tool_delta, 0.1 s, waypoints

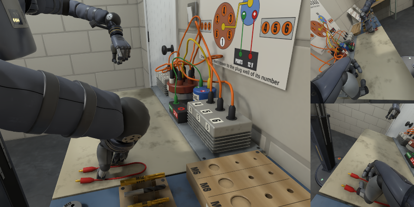R -149 326 400, -34 94 -5, -14 0 99, 4, tips 18 33 106, 18 61 107, 6 43 74, -10 40 66, -22 39 60. L -185 179 945, -15 98 -10, -53 0 85, 11, tips 17 -29 106, 18 -65 107, 7 -44 74, -10 -40 66, -22 -39 59. Base. Camera 321, -2 37 93, 100 6 0

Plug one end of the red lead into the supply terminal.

R501501502500500500501t500500501i500501501m500500499l500500500 L500500500500500500501t500500500i500500500m500500498r500500499l500500500 B500500500
